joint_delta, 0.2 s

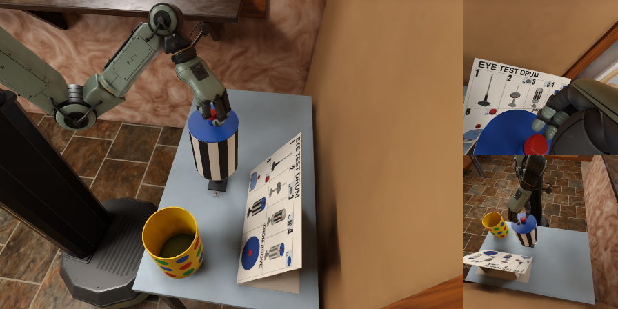R joints -36 15 114 -37 -110 50, 542 204 1133, 0 -1 -100, 84 -54 0, 40, tips 20 27 149, 31 86 150, 8 86 150, -13 48 79. Torso joints 842. Camera 760 -339 1715, -17 57 -80, 96 27 -1

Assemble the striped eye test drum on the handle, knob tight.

R527470543575560378500t500500500i500500500m500500500r500501500
